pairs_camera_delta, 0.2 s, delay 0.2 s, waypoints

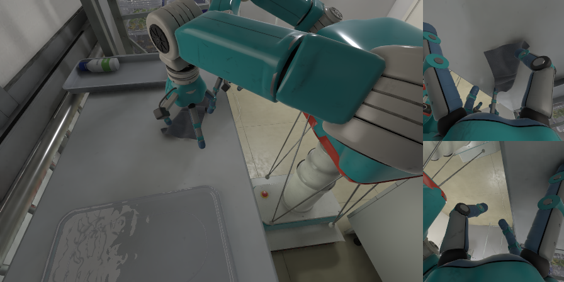R 76 -189 649, 28 34 90, -61 -66 44, 31, tips 0 -22 123, 101 0 103, 0 22 123, -96 0 108. L -53 -64 485, 0 50 87, -94 29 -17, 91, tips 0 53 123, 96 0 108, 0 -51 123, -96 0 108. Camera 1328, -2 -64 -77

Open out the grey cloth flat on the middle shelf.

R: position x=+0 y=+1 z=+1 rotation rx=+0.3 ry=+0.3 rz=+0.0 grip=+1 thumb thumb_x=+0 thumb_y=+0 thumb_z=+0 index index_x=+0 index_y=+0 index_z=-3 middle middle_x=+0 middle_y=+0 middle_z=+0 ring ring_x=+1 ring_y=+0 ring_z=+1 | L: position x=-17 y=+4 z=+9 rotation rx=-3.8 ry=+9.0 rz=+12.7 grip=-8 thumb thumb_x=+0 thumb_y=-2 thumb_z=+0 index index_x=+0 index_y=+0 index_z=+1 middle middle_x=+0 middle_y=+4 middle_z=+0 ring ring_x=-1 ring_y=+0 ring_z=+0
